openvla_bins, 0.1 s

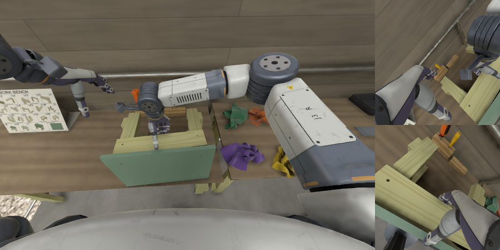R -127 63 543, 5 93 37, -9 -36 93, 96, tips 15 -13 123, 21 107 124, 4 108 125, -12 107 122, -28 103 103. L -291 -78 414, 0 61 79, -26 76 -59, 96, tips 15 13 123, 21 -106 124, 4 -106 126, -12 -107 121, -28 -105 102. Base. Head 0 52. Camera 763, 0 -62 -79

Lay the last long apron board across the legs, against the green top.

128 129 127 128 128 128 255 128 128 128 128 128 128 128 128 128 128 128 128 128 128 128 128 128 128 128 128 128 255 128 128 128 128 128 128 128 128 128 128 128 128 128 128 128 128 128 128 128 128
